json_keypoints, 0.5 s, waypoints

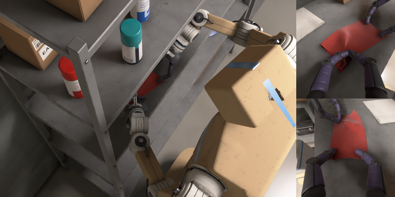R 449 -175 965, 22 73 -64, 96 -28 1, 52, tips 0 -35 146, 0 34 147. L 460 -37 964, 52 -56 -64, -73 -68 0, 0, tips 0 13 145, 0 1 143. Camera 8 523 2578, 23 -34 -91, -83 -56 0
{"right": {"points": [423.1, -262.7, 1042.5, 414.6, -164.7, 965.1, 483.3, -184.5, 965.5], "thumb": [0.0, -34.6, 146.2], "index": [0.0, 33.5, 147.1]}, "left": {"points": [397.4, 30.5, 1041.3, 452.9, -43.8, 964.4, 467.5, -30.2, 964.4], "thumb": [0.0, 12.7, 145.0], "index": [0.0, 1.2, 142.7]}}

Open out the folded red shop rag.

{"right": {"points": [422.0, -260.7, 1038.7, 416.4, -163.6, 961.1, 479.3, -181.8, 961.5], "thumb": [0.0, -29.2, 145.9], "index": [0.0, 29.2, 146.8]}, "left": {"points": [396.9, 30.4, 1041.5, 452.1, -43.3, 963.9, 467.2, -29.4, 964.1], "thumb": [0.0, 4.6, 141.7], "index": [0.0, 8.3, 138.8]}}
